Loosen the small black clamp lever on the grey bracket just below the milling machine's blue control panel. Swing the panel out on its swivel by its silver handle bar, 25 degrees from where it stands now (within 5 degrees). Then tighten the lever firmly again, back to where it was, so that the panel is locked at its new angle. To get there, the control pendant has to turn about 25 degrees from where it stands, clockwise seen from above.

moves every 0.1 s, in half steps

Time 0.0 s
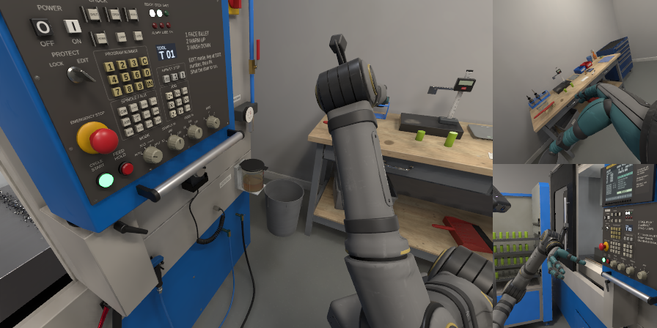C531 R556535377492533594599509505081t513490603i518589604m503589605e547581283

R502500504t500501500
R503496518501496498500t500505501i500495501m500495500
R504490542503492497500t500504501e506480505
R504482576506482492500t500506501i500495501m500495500e514458512
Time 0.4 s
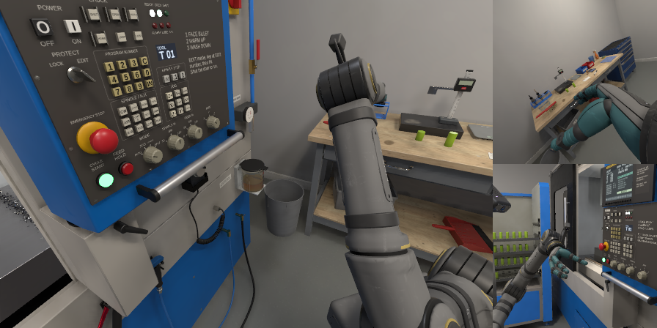C531 R556534380490532594599508508079t513494604i518584605m503585605e547580283

R502472606509474489500i500496500m500495500e518444523
R502468629510468482500t500506501i500497501m500499500
R500464641509464479500t500515501i500491501m500496500
R500468646511462475500t500503500i500498500m500499500
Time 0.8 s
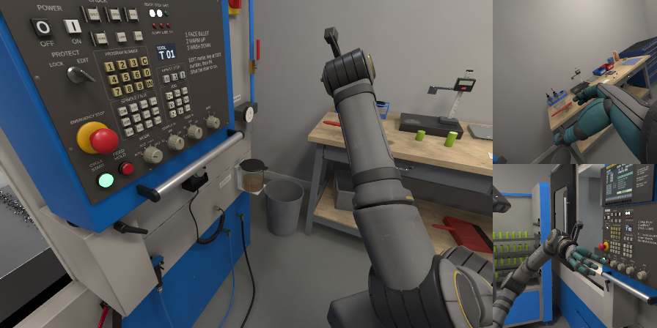C531 R555529400477529593597497525064t513504606i518578606m503582605e549570289

R502470648509458474500t500509501i500494500m500496500
R503476643510456472500t500493499i500504499m500499500
R503480633512456473500
R500482615513456475500m500501500
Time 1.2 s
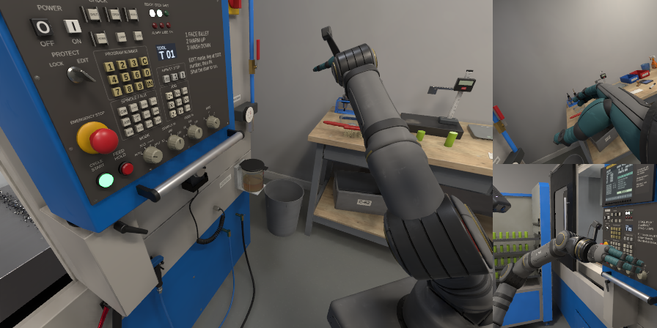C531 R555525423460530587587481546067t513500605i518580606m503580605e556557300

R496482596515456476500
R485480571516456477500
R477480549519456477500
R464482525521456475500
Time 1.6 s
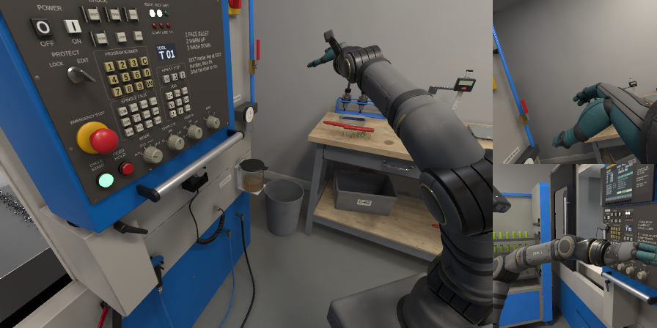C531 R551522434444529578570466563070t513498605i518581605m503581605e569546307

R451488503521456475500
R437498481517458473500
R426510467514460470500
R418522452513462466500
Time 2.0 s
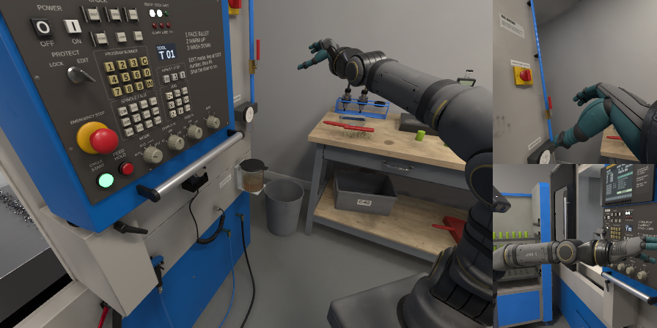C531 R541522430432532566547450573070t513498605i518581605m503581605e583541308

R411530438511464465500
R409534424511464465500
R410536412511464465500
R416536398513462466500
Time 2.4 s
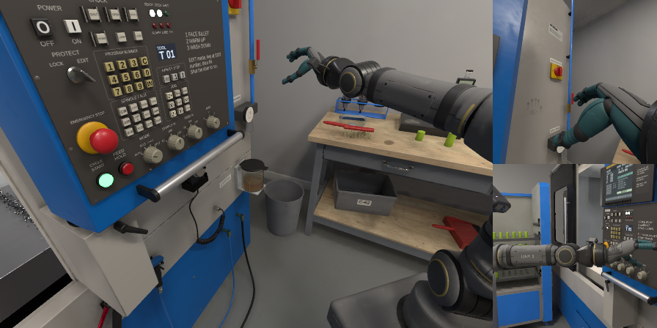C531 R526528417428542555521438576070t513498605i518581605m503581605e592539305

R422534388511460468500
R428534380512458473500
R435534375512458476500
R439540373512456479500
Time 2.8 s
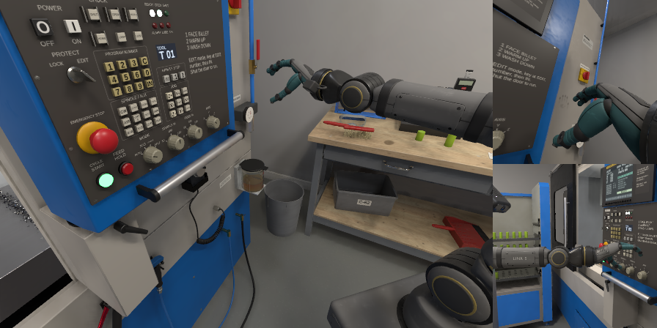C531 R514534397424550542494431572070t513498605i518581605m503581605e603540302

R440544375514456483500
R441552378516456487500
R438558381519458490500
R436564384520460491500
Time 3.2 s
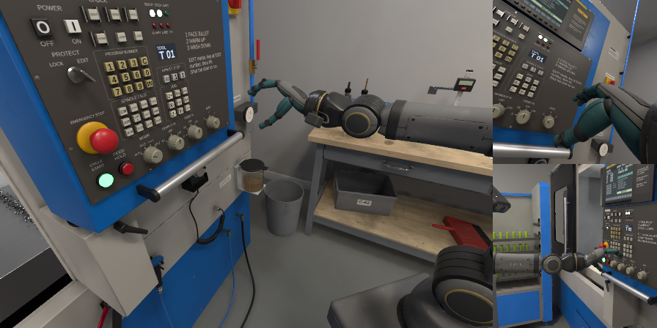C531 R504542376420553528472426561070t513498605i518581605m503581605e613541303

R433568387524460494500
R433574390524462496500
R435580394526462501500
R438586399524464502500
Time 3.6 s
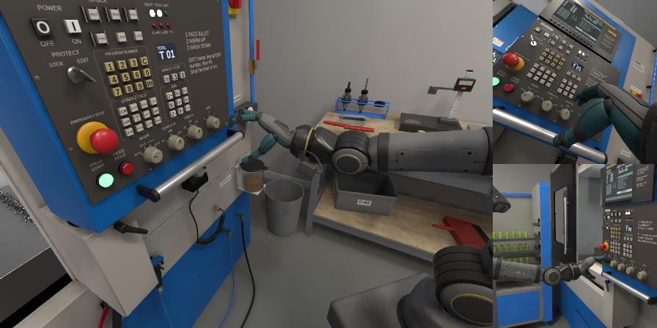C531 R493555358416551518460419542070t513498605i518581605m503581605e614540305

R441592402525466505500
R448600407522470505500
R452606411522472508500
R457614417521478509500
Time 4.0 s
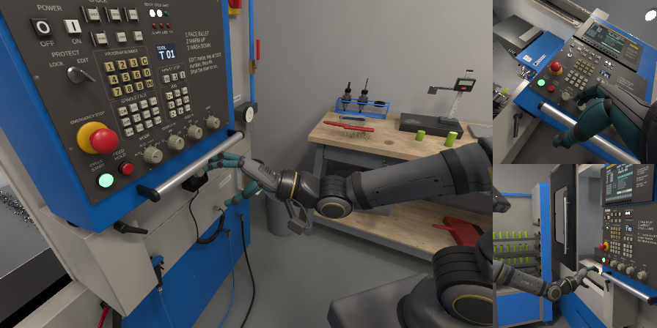C531 R484571342412546510457413524070t513498605i518581605m503581605e606539309

R458620426519488511500
R455624442519502511500
R450626461519518508500
R446614481519530503500
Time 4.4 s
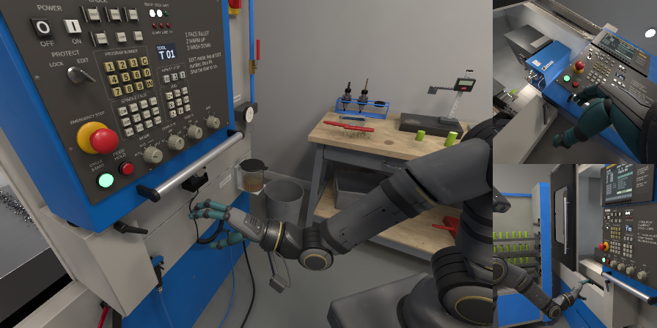C531 R476591333410540517462408515070t513498605i518581605m503581605e587540318

R443594497517536498500
R448570503511536496500
R452546507505530494500
R466528506501520496500
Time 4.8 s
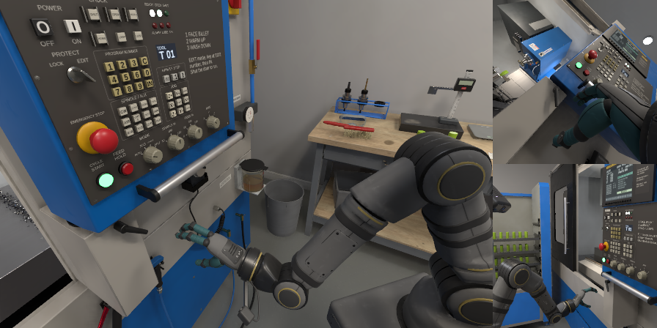C531 R468602333416540536463408516070t513498605i518581605m503581605e568547322

R481512505500512497500
hold
hold
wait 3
R503496503
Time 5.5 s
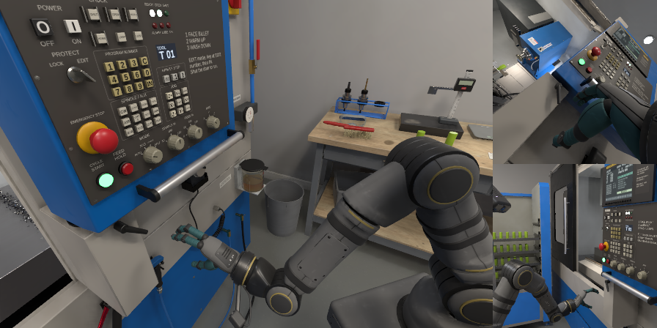C531 R466604334417541539463409517070t513498605i518581605m503581605e565548322

hold
R503496505
hold
hold
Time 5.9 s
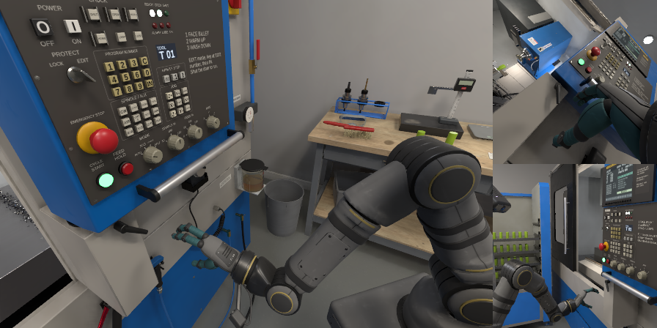C531 R466603334417541539463409517070t513498605i518581605m503581605e566548322

R502498501
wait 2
R493498505
R480498512
R459496521
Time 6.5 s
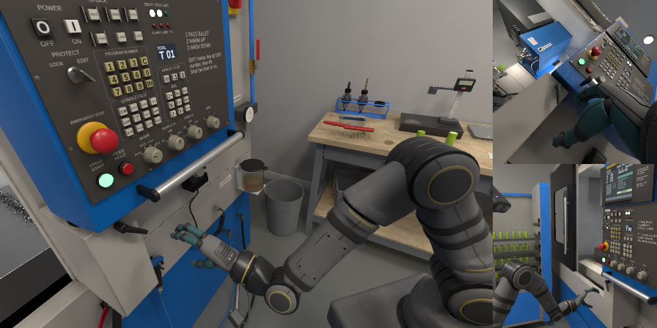C531 R465603334417541539463409517070t513498605i518581605m503581605e565549322

R444496526
R436496530
R436494530
R442496529
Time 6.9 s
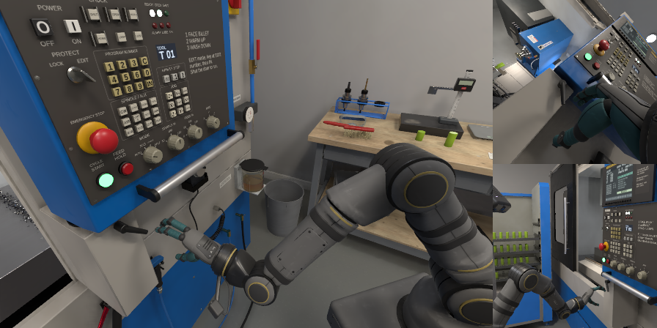C531 R455603339417541539463409518070t513498605i518581605m503581605e560552324

R449496527
R458504522
R466514513
R473526501500498500500
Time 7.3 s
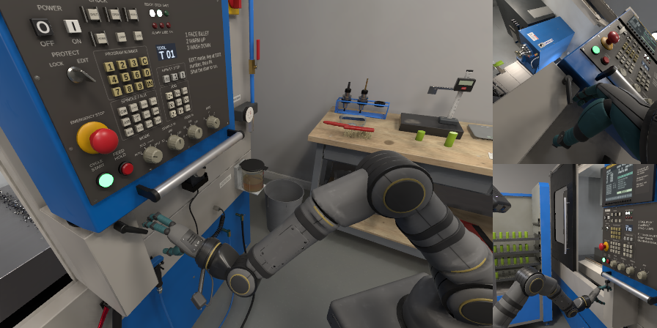C531 R447603342418541539463409518070t513498605i518581605m503581605e556557326

R479532488
R482532477
R482532469
R480528462i501497501
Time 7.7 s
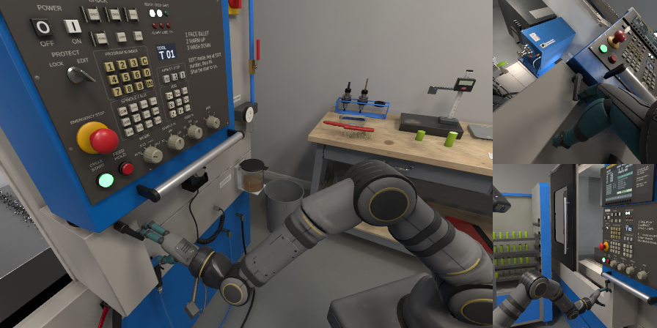C531 R444608339417541539463409517071t513498605i517583605m503581605e551561326

R478522458
R478514458i502495501
R479504459
R483496465
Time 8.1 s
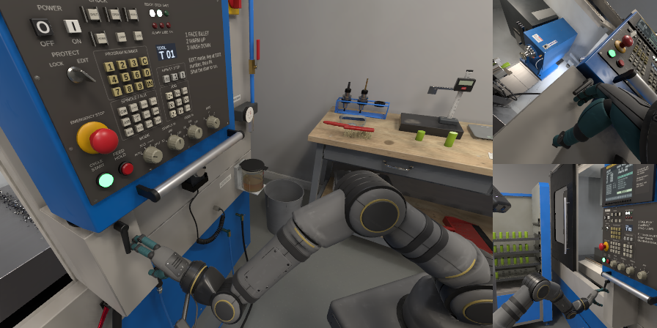C531 R440611333417541539463409518070t513498605i517580605m503581605e548565324

R487494471i502498500
R493492481i502499500
R496494489i502500500
Ri502502500
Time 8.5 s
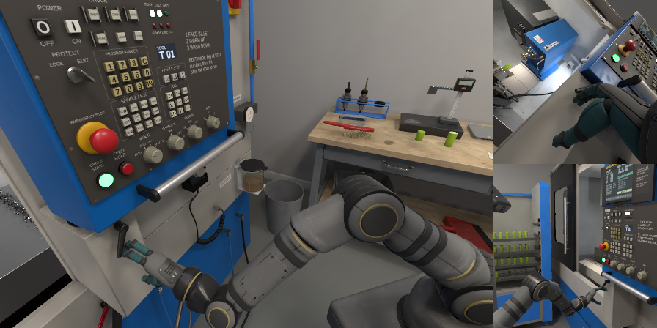C531 R438610330417541538463409518068t513498605i517577606m503581605e547565323

Ri502503500
Ri502503500
Ri502503500
hold
R506496499t500503500i501499500m500497500
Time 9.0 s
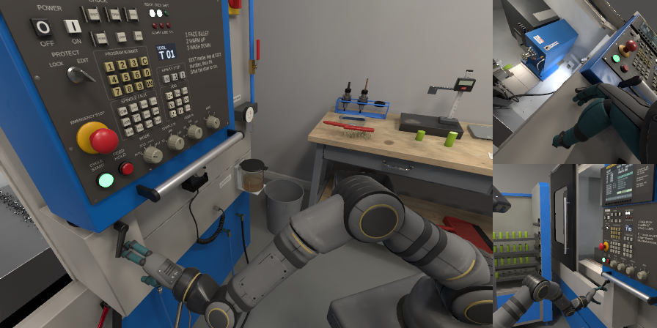C531 R438610329417541538463409518069t513498605i518580606m503581605e547565322

R521498497t500509500i500492500m500491500
R544498495t500511500i500490499m500488500
R572494492500500497500t500505500i499491499m500495500
R592486493498502496500t500504500i500497500m500495500
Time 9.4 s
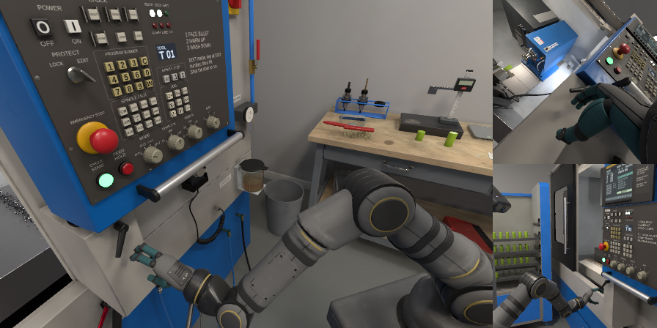C531 R445610328417541538462409517050t513507605i518570605m503571605e550562322

R608474502495502493500t500503500i500498500m500498500
R618464518495504491500t500512499i500493500m500495499
R620454538495504491500t500499500i500499500m500499500
R614448554495504491500t500508499i500494499m500497499
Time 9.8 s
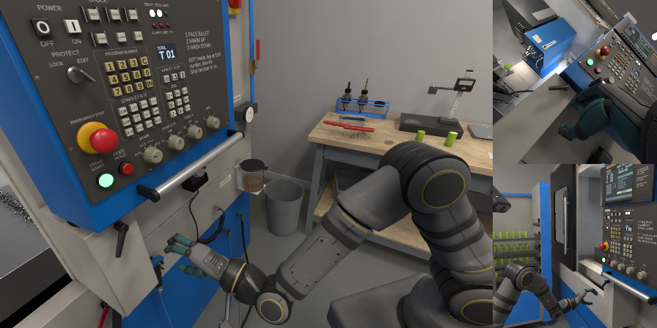C531 R463604331420546538458411520042t513513604i518566605m503568605e563550322

R604444569495504491500t500496500i500503500m500501500
R598440579495504491500t500498500
R589436587495504491500
R582434592495504491500
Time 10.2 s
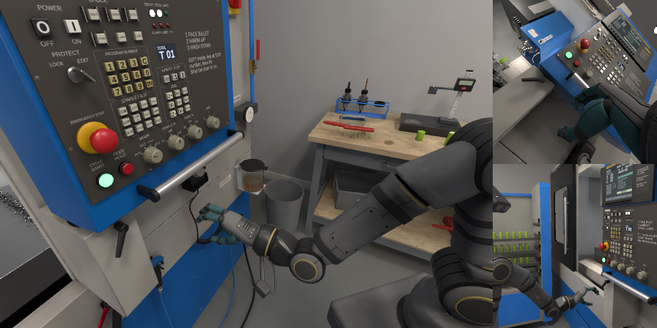C531 R479595343423551538454414523045t513511604i518568605m503568605e583541318

R575432597496504492500
R569432602496504492500
R562432607496504492500
R555434609495504491500
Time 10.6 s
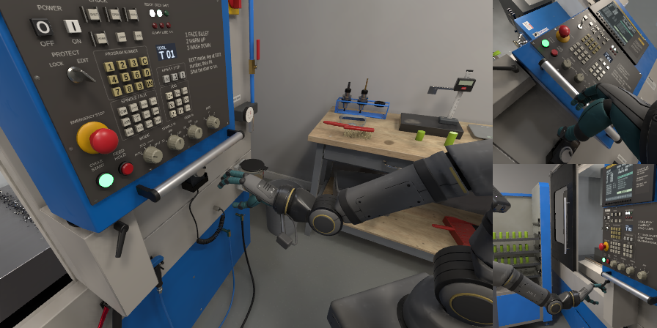C531 R490584360426555538451417525045t513511604i518568605m503568605e599538313

R547434612495504491500
R540434617495502491500
R531438622495504491500
R520446626495504491500
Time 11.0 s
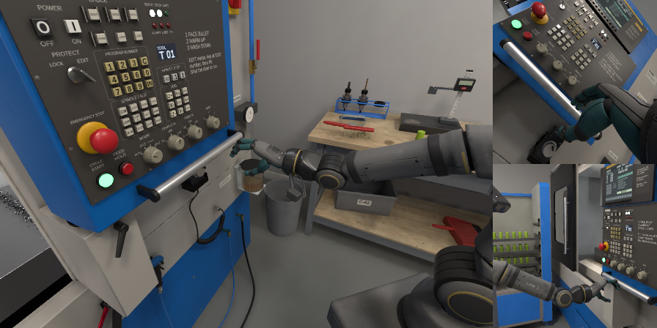C531 R496574378429560537447420529045t513511604i518568605m503568605e603538312

R503458630496504492500
R487472628496504492500
R473494610
R464512587
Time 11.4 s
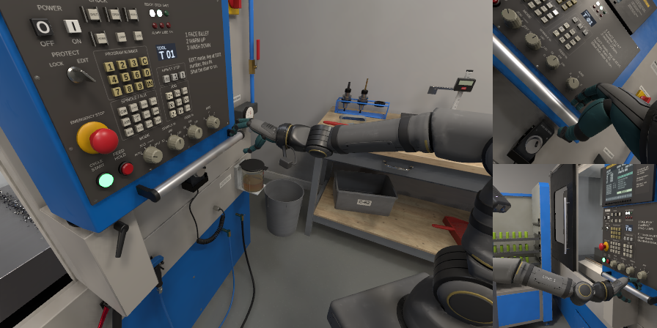C531 R493570398433564537444423531045t513511604i518568605m503568605e595539319

R464522556
R472522534
R484514516
hold
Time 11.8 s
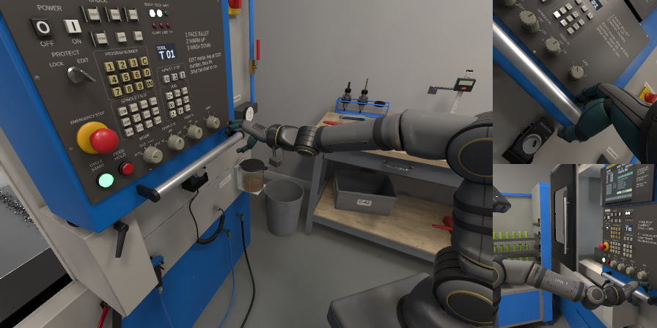C531 R489573404433564537444423531045t513511604i518568605m503568605e587540325

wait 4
R500500500
hold
hold
hold
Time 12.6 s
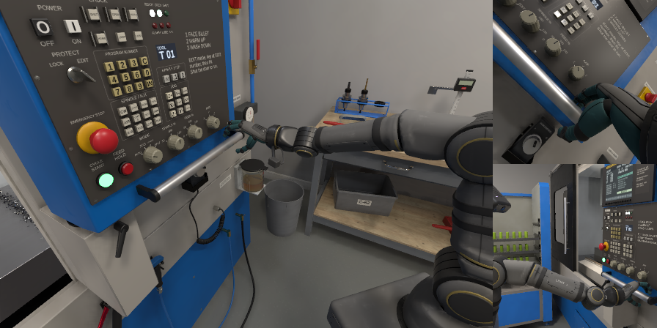C531 R488573403433564537444423531045t513511604i518568605m503568605e587541326

Rt500501500i500499500
R496502505t500505500i500495500m500496500
R492502506
R491504508t500505500i500495500m500496500
Rt500504500i500495500m500496501
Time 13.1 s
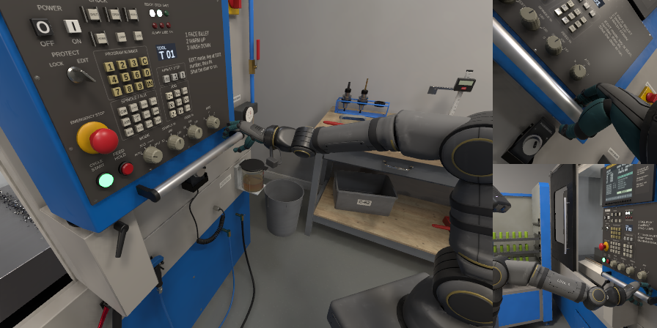C531 R487574404433564537444423531036t513515605i518563605m504564605e586541326

Rt500504500i500495500m500496501
Rt500504500i500495500m500496500
Rt500504500i500495500m500494500
Rt500504500i500495500m500494500
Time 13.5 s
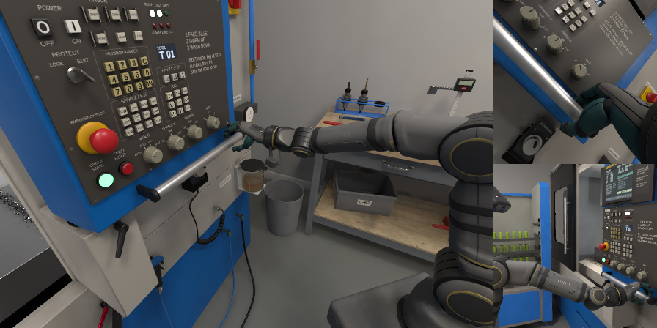C531 R487574404433564537444423531026t513520605i518557605m504559605e585541327

Rt500504500i500495500m500495500
Rt500504500i500495500m500494500
R505500497t500505500i500495500m500494500
R511500491500504500500i500495500m500495500
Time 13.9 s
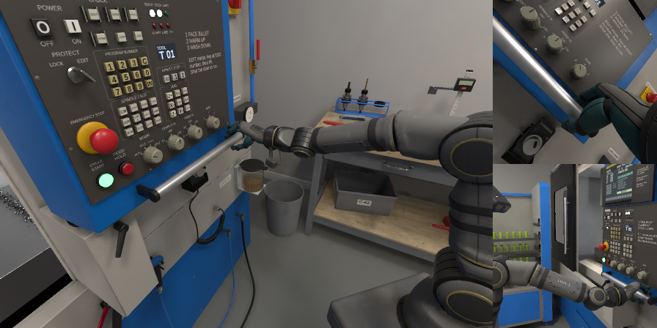C531 R487574404433564537444423531015t513524605i518553606m504552606e585541326

R518500481500508500500t500505500i500499500m500494500
R523498472500512500500t500505500m500499499
R533498460500514500500t500505500
R539496450500516500500t500505500
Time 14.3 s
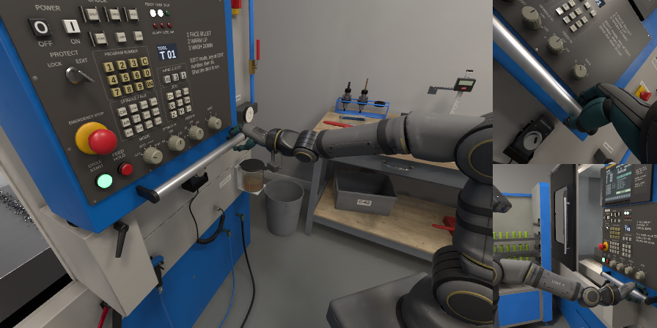C531 R490574401436564542446423535014t513530605i518558607m503555607e589540323

R546496439500520500500t500505500
R549496429500522500500t500505500
R548496423500524500500
R548496418500526500500t501512495i499485496m500491497
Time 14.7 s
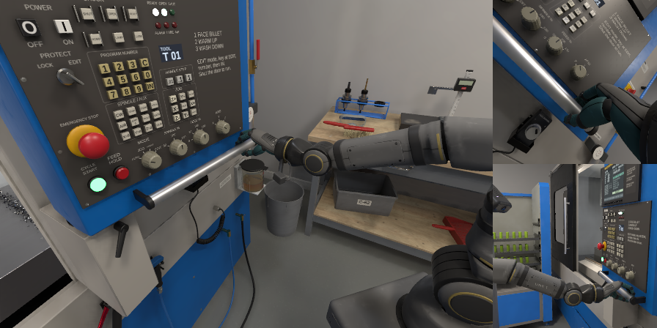C531 R497574391441564549451423542011t513532605i518558607m503555607e598538316

R545496415501526498500t503524487i499477491m501487494e559502451
R542496415501526498500t505533480i499470487m501483492
R538496420501524498500i499473488
R534494424501522498500m500488494
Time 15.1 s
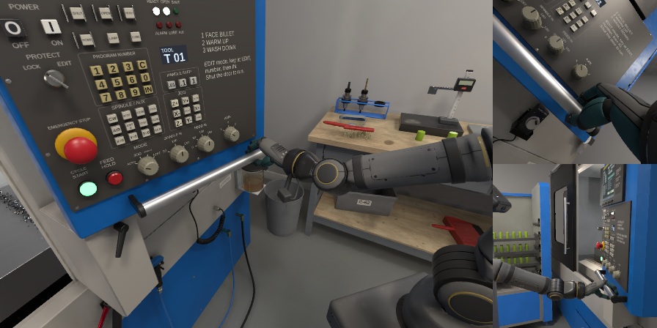C531 R503575378449564557457424548003t513535603i517552605m504550605e606539309

R530494433501520498500
R526494444500518500500i500477490m500490495
R522494455502514501500
R517494464502510501500
